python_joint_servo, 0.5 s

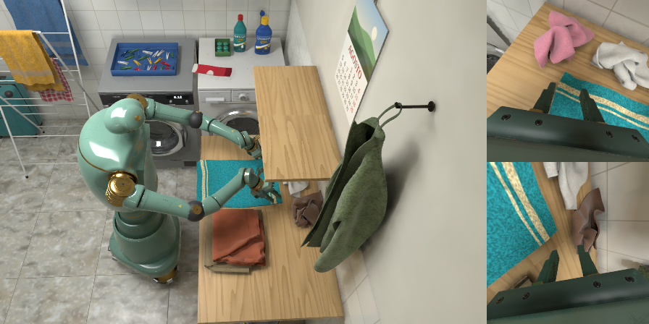R joints 76 13 -68 60 46 -80 -12, 741 -143 928, 70 -17 -69, 70 -3 71, 36. L joints 72 10 -57 61 49 -93 82, 715 137 921, 59 17 -79, 23 -97 -4, 47. Torso joints 305. Base. Camera 482 -1067 2450, 6 60 -80, 100 -6 3
right.servo_j([1.328, 0.219, -1.195, 1.039, 0.800, -1.399, -0.202])
right.gripper.move(0.036)
left.servo_j([1.253, 0.167, -0.995, 1.064, 0.860, -1.629, 1.434])
left.gripper.move(0.047)
torso.move(0.305)
base.move(0.000, 0.000, 0.000)

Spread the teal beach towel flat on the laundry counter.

right.servo_j([1.309, 0.297, -1.155, 1.264, 0.859, -1.563, -0.131])
right.gripper.move(0.040)
left.servo_j([1.203, 0.313, -1.060, 1.383, 0.859, -1.668, 1.232])
left.gripper.move(0.050)
